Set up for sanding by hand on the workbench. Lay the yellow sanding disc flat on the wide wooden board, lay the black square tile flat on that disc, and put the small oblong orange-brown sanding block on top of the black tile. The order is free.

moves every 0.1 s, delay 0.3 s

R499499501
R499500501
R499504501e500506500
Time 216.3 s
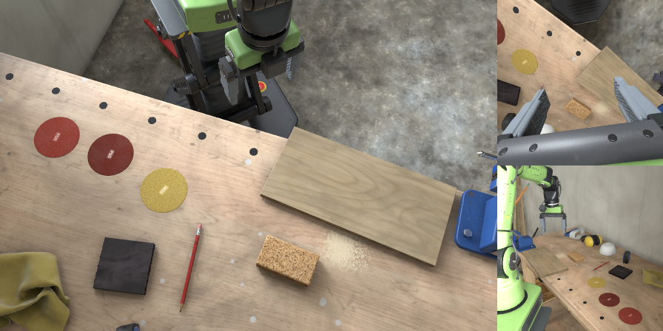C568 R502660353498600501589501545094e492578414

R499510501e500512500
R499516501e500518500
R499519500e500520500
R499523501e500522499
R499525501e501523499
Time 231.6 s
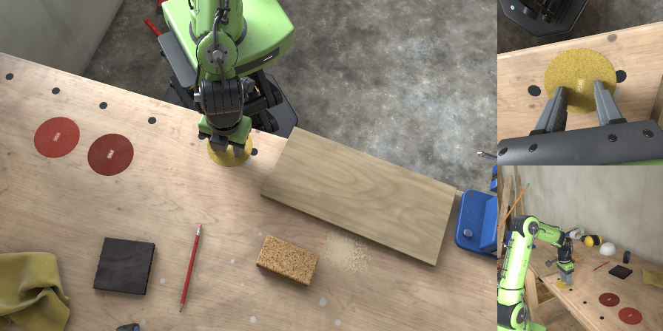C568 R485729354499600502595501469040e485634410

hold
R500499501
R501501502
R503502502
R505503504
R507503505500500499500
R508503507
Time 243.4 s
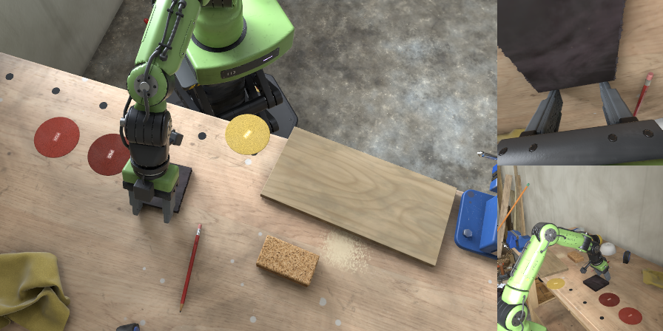C568 R448726320489592462597502475055e474642398

R507499520504500499500
R507499520504500499500
R507499519503500499500
R506499519503500499500
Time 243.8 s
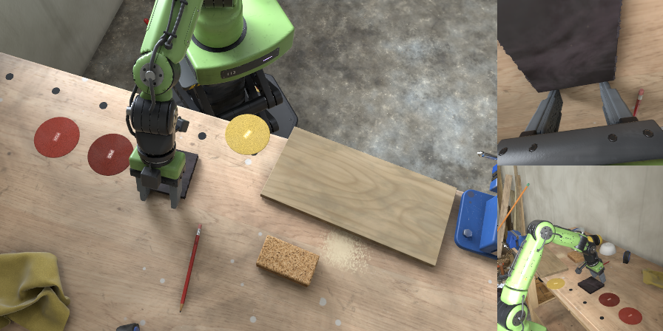C568 R451727328490594467597502475055e476639402

R507500519503500499500
R507500519504500499500
R507499518504500499500
R506499516503500499500
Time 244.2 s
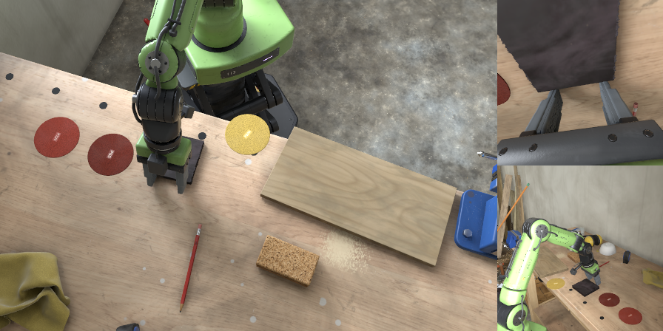C568 R454727335491595471597502475055e477636406

R504499513
R503499509501500499500
R501499505
R500499502501500500500
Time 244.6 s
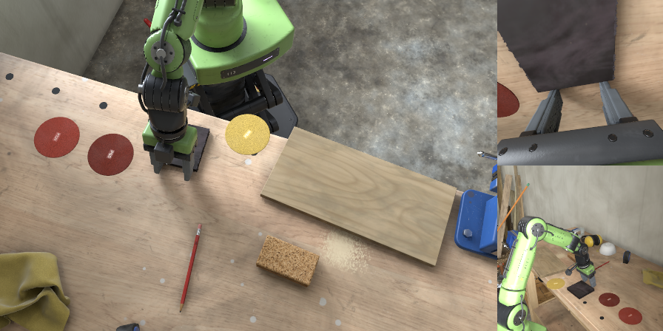C568 R457727342492597475597502476055e478634409

hold
hold
hold
hold
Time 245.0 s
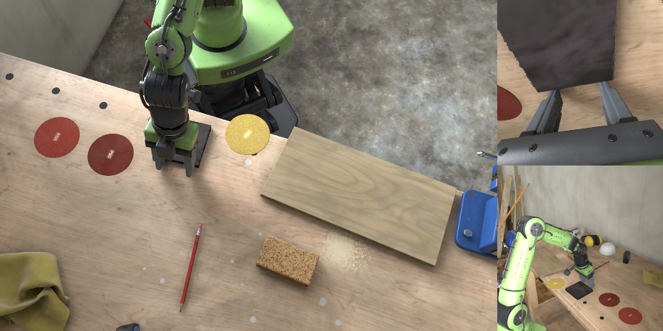C568 R457727343492597476597502476055e478634410

hold
R498499500
hold
R499499501
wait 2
R501499503
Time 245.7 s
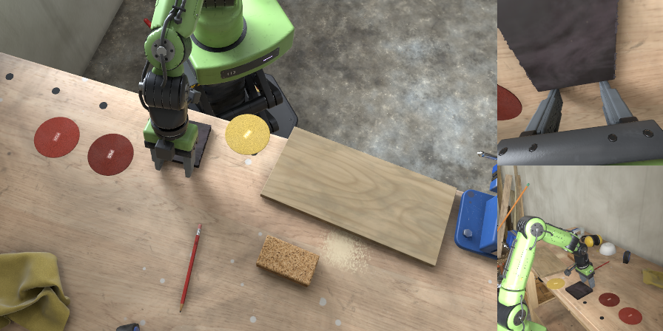C568 R457727343492597476597502476055e478634410

R501499505
R502498508501500500500
R503499511
R504499512501500499500
R505498514501500499500
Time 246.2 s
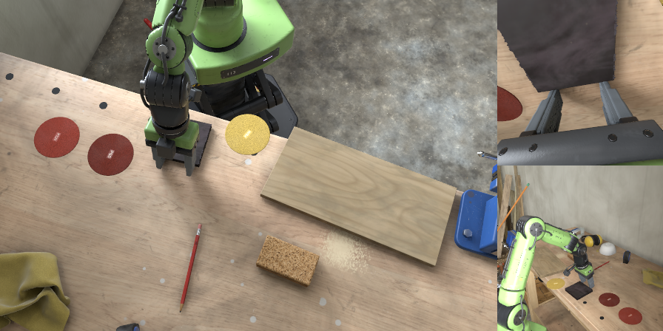C568 R458727344492597477597502476055e478633411

R505498514502500499500
R505499514
R504499513
R504498513501500500500
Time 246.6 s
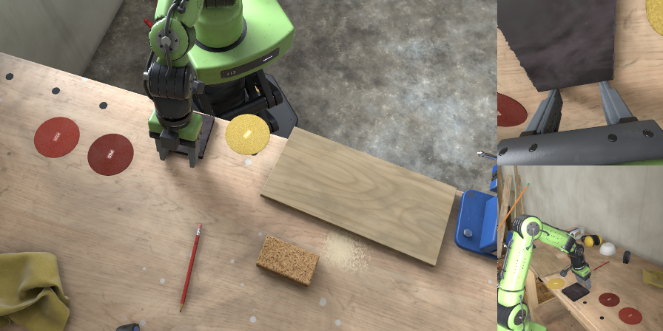C568 R460727350493597478597501476055e478631414

R504498513502501500500
R504499511
R503499509501500499500
R502499506
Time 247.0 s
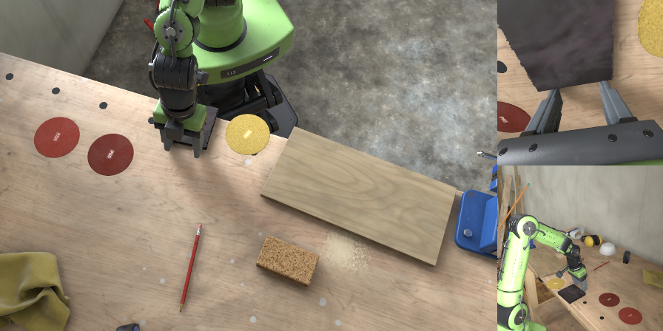C568 R462727355493598480597501475055e479630418

hold
R500500502
hold
hold
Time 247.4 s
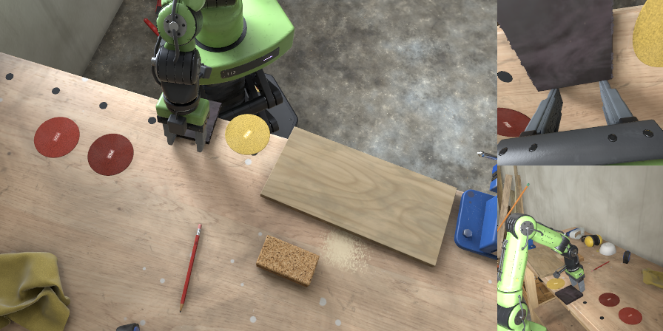C568 R463727357494598481597501475055e479629420

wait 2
R499493499
R498486497
R499480495500500501500
R501478495500499503497
R506482498499497507500
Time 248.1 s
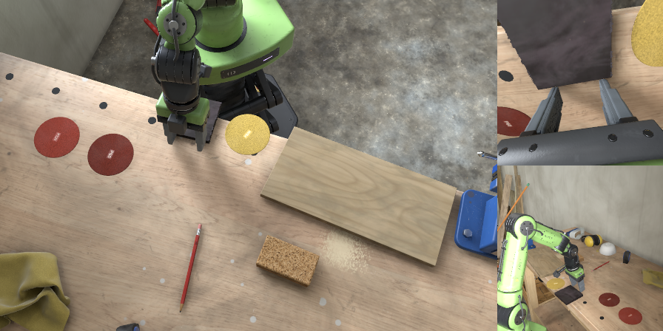C568 R463724357494598481597501475055e479629421

R511488501498496511500
R515491504498495513496
R518493505498494514496
R518493506498494515500
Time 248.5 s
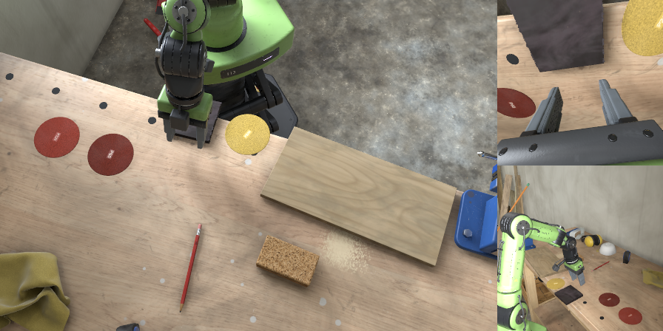C568 R465717355486597480597510478052e481627425

R517493505497494515500
R517493505498494514500
R517493505498495514496
R516494505498495515500
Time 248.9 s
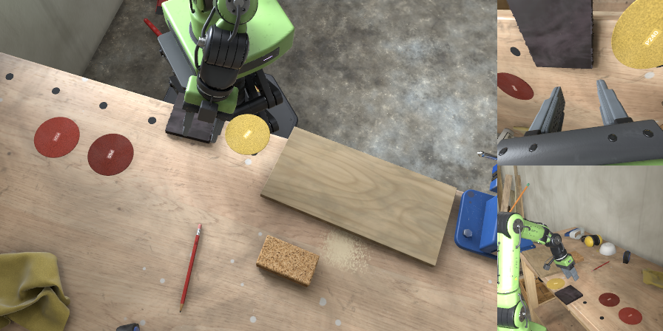C568 R474714357468591474595530486048e486627428

R516493505498494515500
R517493506498494514500
R517492506497494514497
R517492505497495515500
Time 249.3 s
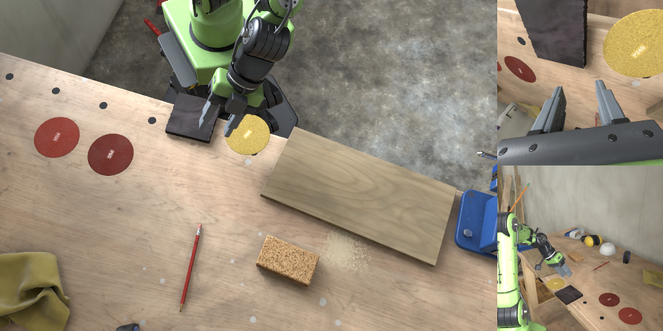C568 R481711359452582468587549493044e494628428

R517493505498495515500e530510500
R516496506498494514500
R514499508498494514496
R511503510498495514500
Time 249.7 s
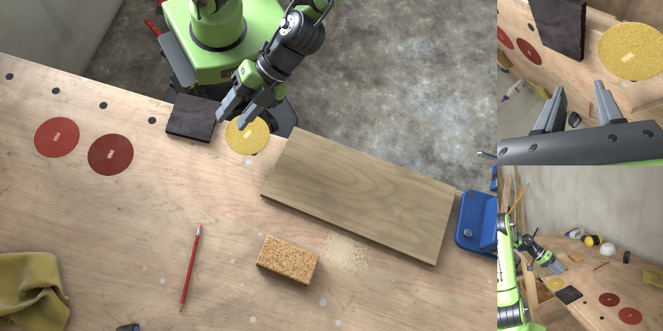C568 R490709362439569461575566498041e504631428

R509505511498495515500
R509506512498494515500
R510506512498494514496
R510506512497495514500
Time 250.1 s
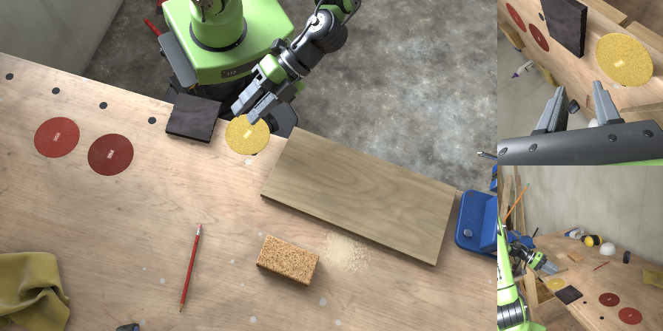C568 R496710366429553454559580501037e517637428

R509506512498495514500
R509506512498494514500e532524516
R510506512498494514497e533527522
R511506512498495514500e532529524
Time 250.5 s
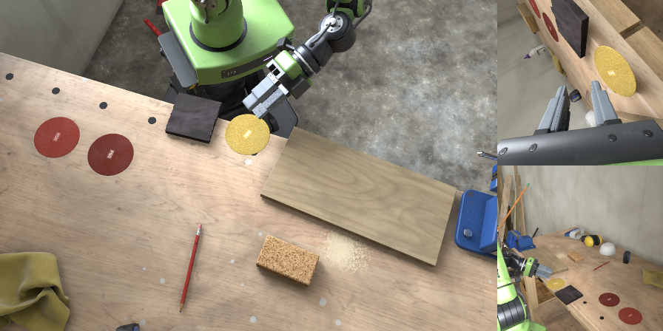C568 R501713371424536446541591503033e529645430

R511506512498495514500e529531524
R511506512498494514500e526532526
R510507512498494514496e523534527
R509508510498495513500e520534523
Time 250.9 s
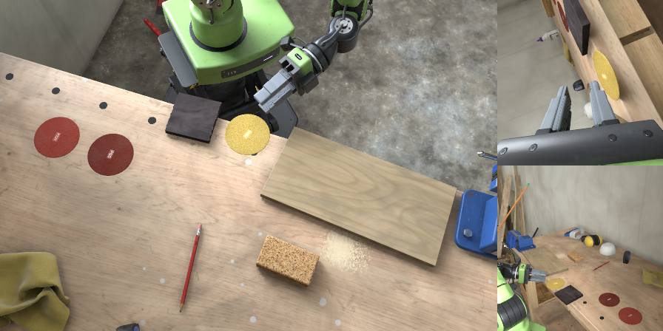C568 R507716376423518438520598503030e543657440

R508511508498496511500e517534519
R503517504499497507500e514532510
R498522500500498503500
R496520497500500501500
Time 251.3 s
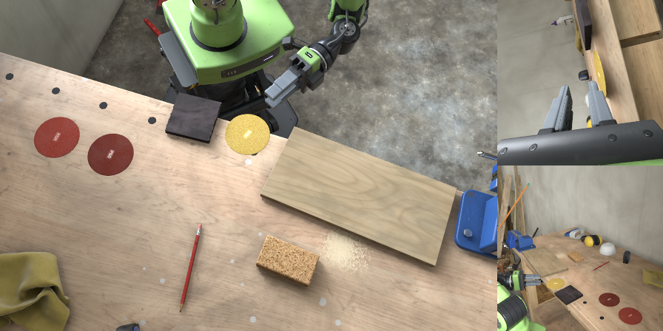C568 R511721380426501432501600500026e552672450

R496515497500500500497
hold
R498502500
hold
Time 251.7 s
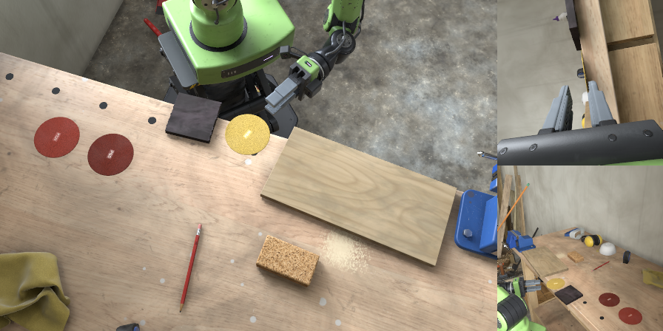C568 R511729380427498431497600500026e555681449

R499499500
hold
hold
hold
R497499499
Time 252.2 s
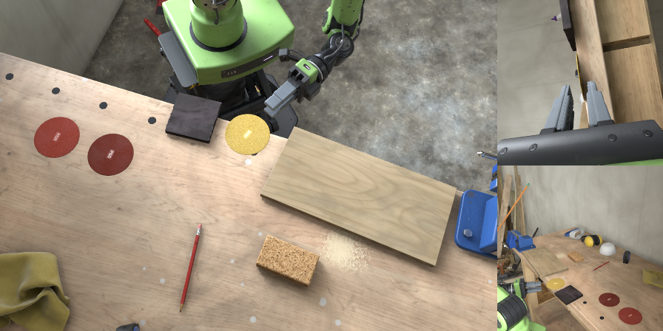C568 R511730379428499431498600500023e555681449

R495499497
R493499494
R491499493
R489499491
R488499491
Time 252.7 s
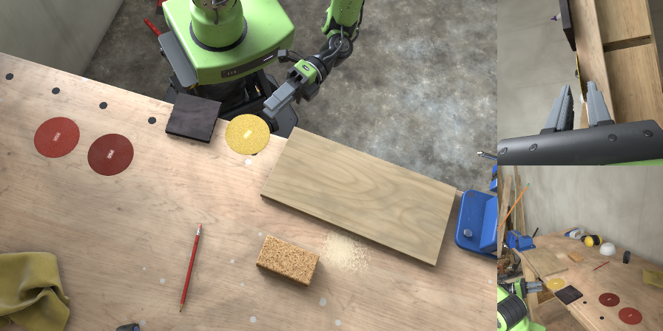C568 R509730378428499431498600500023e555681448

R488499491
R490499492
R492499494
R494499496
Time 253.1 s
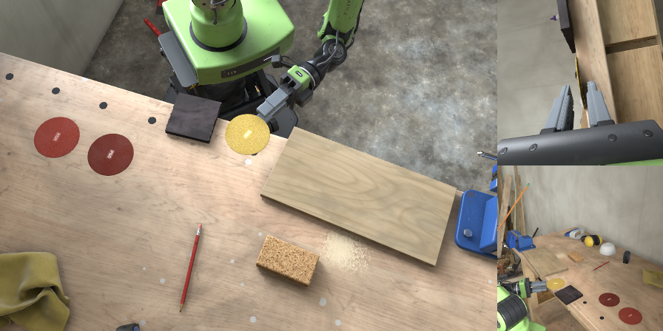C568 R505730374428498431498600500023e555682444

hold
hold
hold
R499499500500500499477
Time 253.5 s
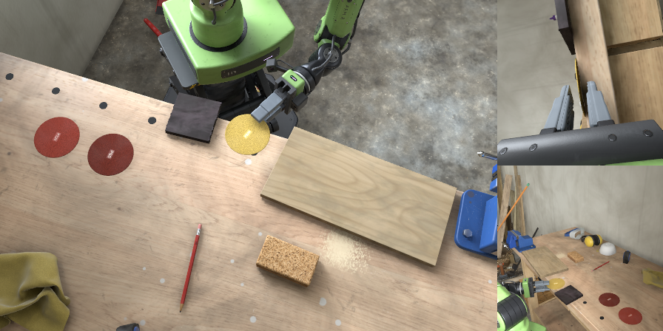C568 R503730372428499431498600500023e555682441

hold
hold
hold
hold
hold
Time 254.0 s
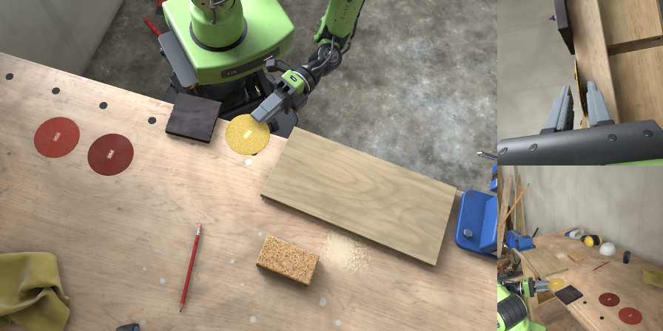C568 R503730372428499431498600500016e555682441

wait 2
R499493501
R499487502
R499481503
R502478502
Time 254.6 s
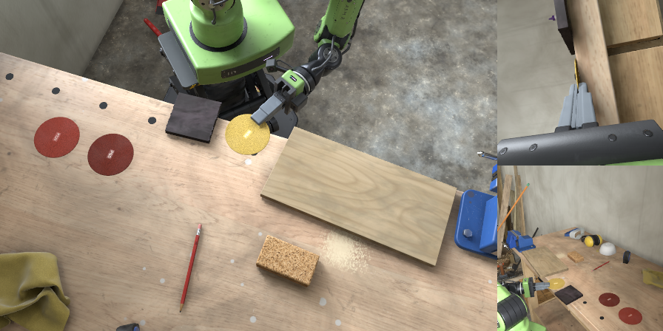C568 R503730372428499431498600500000e555681441

R509480500500499500500
R517485497499497500500
R524491494499494500500
R529496491500493500500
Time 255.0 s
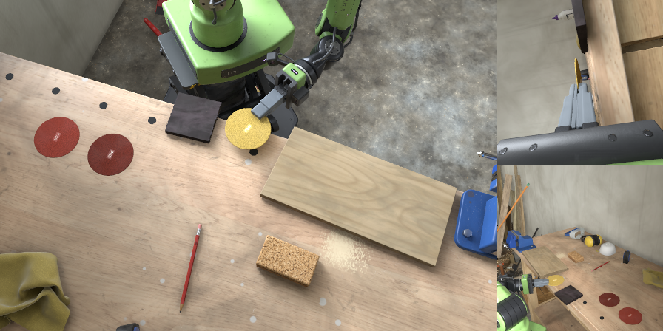C568 R504722373428499431499600501000e552673444

R531498490500493500500e504509514
R531499490500493500500e504510516
R532499492500493500500
R532499491500493500500
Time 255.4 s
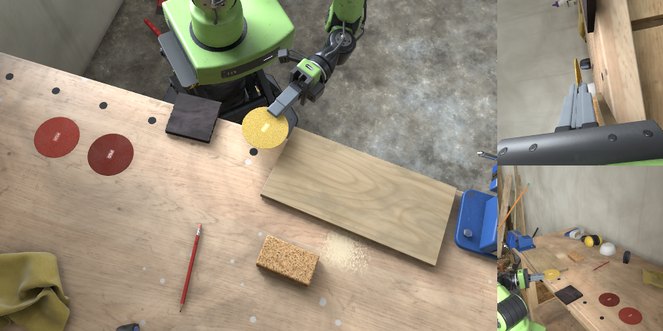C568 R515719370433499425499600500000e553674448

R531498490500493500500
R531499491499492500500
R532499491499492500500
R531499491500493500500
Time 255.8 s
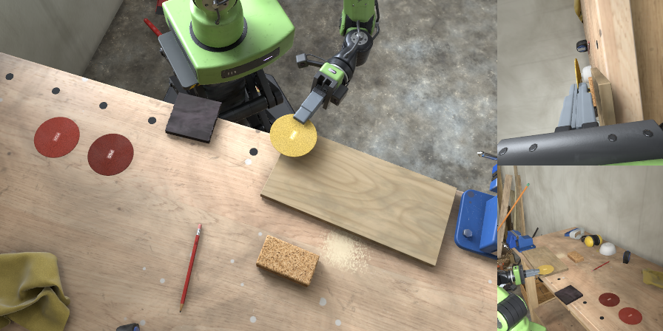C568 R529719366441499419498600500000e554678451

R524502492500494500500
R516506493500496500500
R507509495
R501510497500499500500
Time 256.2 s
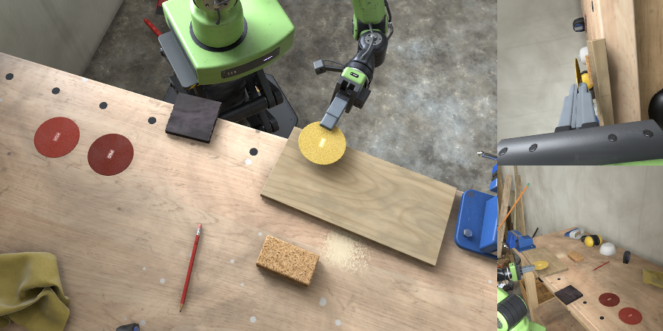C568 R543719362449499414498600500000e555682452

R499507499
hold
hold
hold
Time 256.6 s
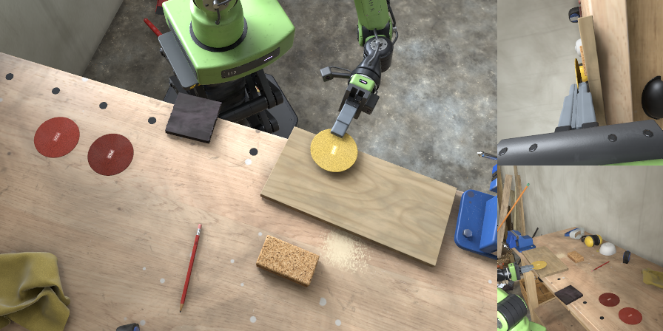C568 R546724360452499413498600500000e556686451

hold
R498500501
R498501501
R499502500
R499502500
R499502500
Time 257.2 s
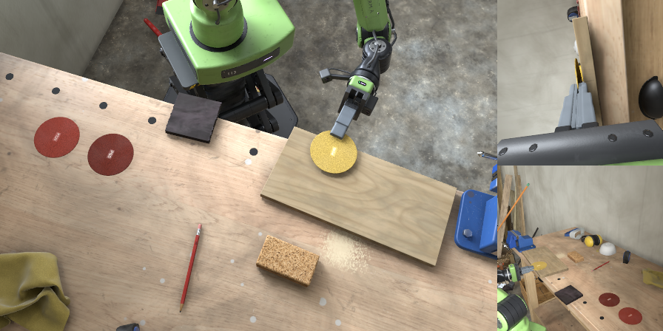C568 R546724360452499412498600500000e556686451

hold
hold
hold
hold
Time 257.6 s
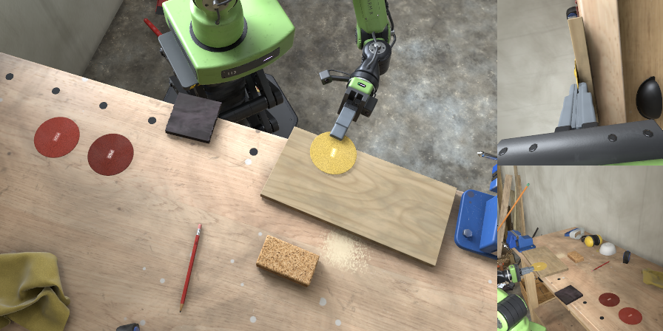C568 R546726360452499412498600500000e557687450

R498499501500500500522
hold
hold
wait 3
R500499502
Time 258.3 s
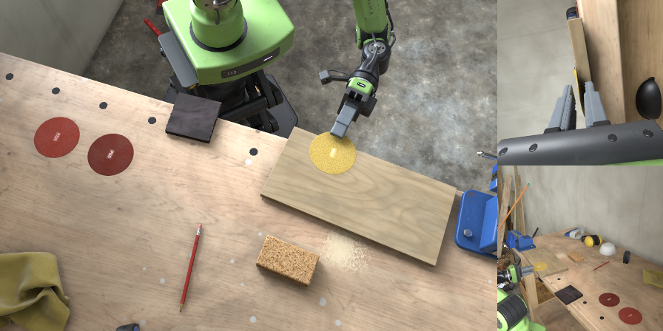C568 R546726360452499412498600500022e557687450

R501499504
R502499506
R503499508500500499503
R504499510
R504498510500500500500e500503512
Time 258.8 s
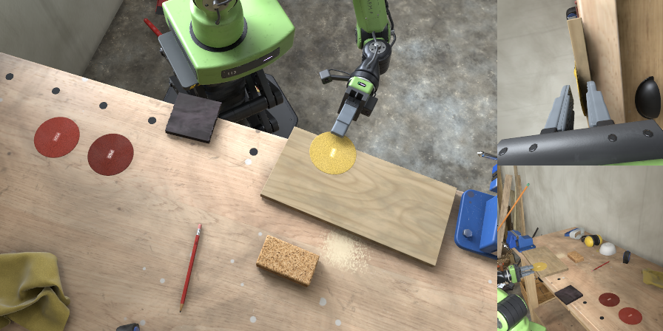C568 R547726361452499412498600500022e557687451

R504498510
R503498509
R502499507
R501499505
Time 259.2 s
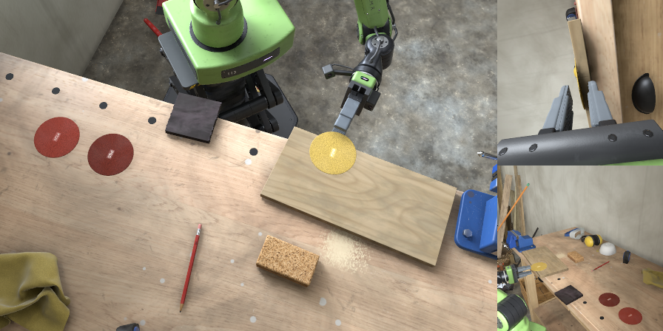C568 R549726365452499412498600500025e557688456

hold
hold
hold
hold
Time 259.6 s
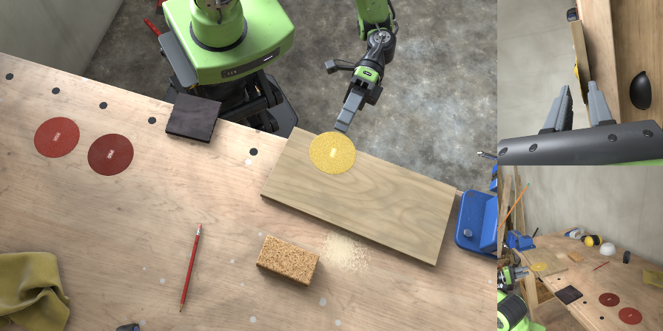C568 R550726368452499412498600500025e556688457

hold
R498499500
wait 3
R493499502500501500500
R486499505500503500503
R479499507500506500500
R474500509500508500500
R468500511500509500500
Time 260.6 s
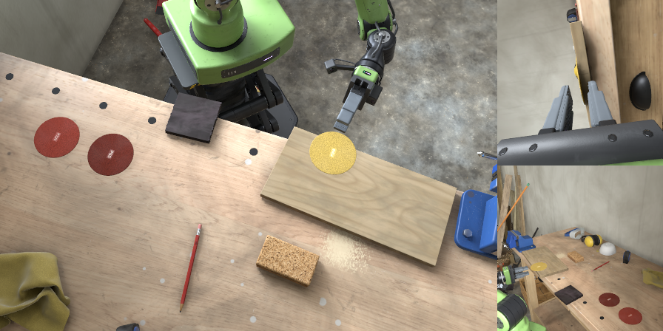C568 R548726368451499413498600500025e556687457

R466500512500510500504
R464500512500511499500
R465501512500511499500
R465500513500511500500
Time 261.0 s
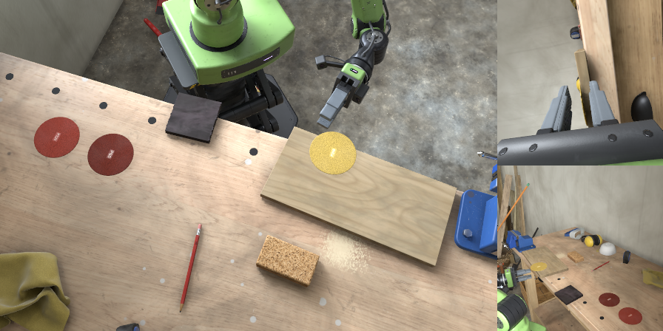C568 R537726372441499419498600500030e556685456

R464500513500511500503
R465500513500510500500
R465501513500510500500
R465501512500510500500
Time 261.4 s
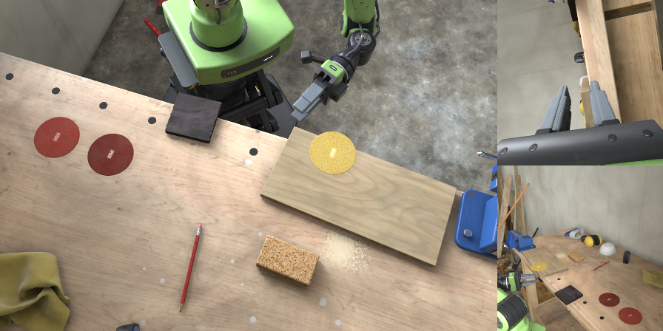C568 R522727377430499429498600500033e555682453

R465500511500510500500
R464501509500509500500
R464501507500507499503
R467501505500506499500
